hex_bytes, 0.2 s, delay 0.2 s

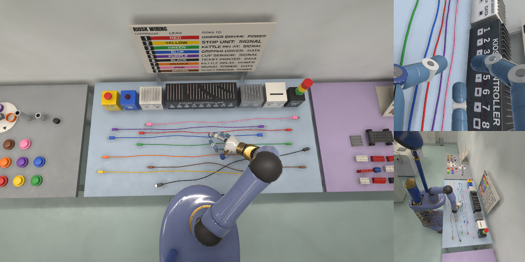R 74 1139 271, -79 43 44, 21 -48 85, 32, tips 0 -24 147, 21 12 147, -21 12 147. Base. Camera 1264, 0 97 26, 100 0 0

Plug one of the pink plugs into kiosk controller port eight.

80980680680B80780AC6E800800800800800800800800800800800800
